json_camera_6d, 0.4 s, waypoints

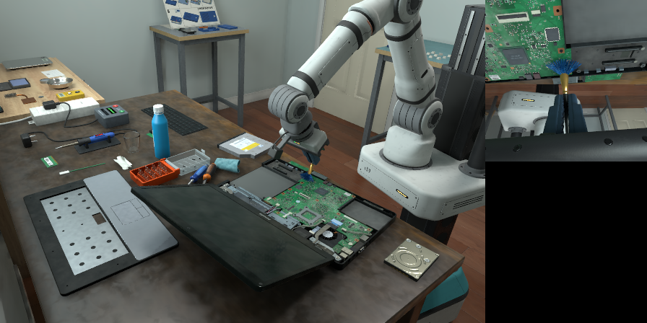R 187 -8 987, 39 53 76, -71 -36 61, 6. Base. Camera 546, 2 -87 -49
{"arm": {"position": [0.187, -0.008, 0.987], "rotation": [-0.594, 0.770, -0.234, -0.706, -0.358, 0.611], "gripper": 0.006}, "base": [0.000, 0.000, 0.000]}

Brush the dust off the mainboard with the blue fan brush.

{"arm": {"position": [0.214, -0.016, 1.004], "rotation": [-0.593, 0.771, -0.232, -0.706, -0.358, 0.611], "gripper": 0.000}, "base": [0.000, 0.000, 0.000]}
